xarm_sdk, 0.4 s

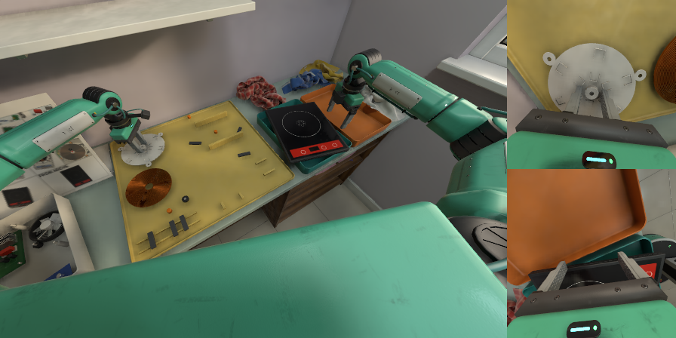R 619 -469 885, 0 0 -100, -100 -7 0, 100. L 664 345 833, 1 0 -100, -98 17 -1, 35. Base. Camera 125 -14 1357, 54 -11 -83, -20 -98 0
right.set_servo_cartesian([618.6, -469.3, 885.1, -179.9, 0.2, -86.0])
right.set_gripper_position(773)
left.set_servo_cartesian([664.4, 345.0, 832.6, -179.6, 0.0, -100.0])
left.set_gripper_position(274)
base.move(0.0, 0.0, 0.0)

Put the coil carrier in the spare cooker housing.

right.set_servo_cartesian([618.5, -469.3, 885.2, -179.9, 0.3, -86.0])
left.set_servo_cartesian([664.5, 344.9, 836.7, -179.6, 0.0, -100.0])
left.set_gripper_position(3)
base.move(-0.1, 0.1, 0.0)
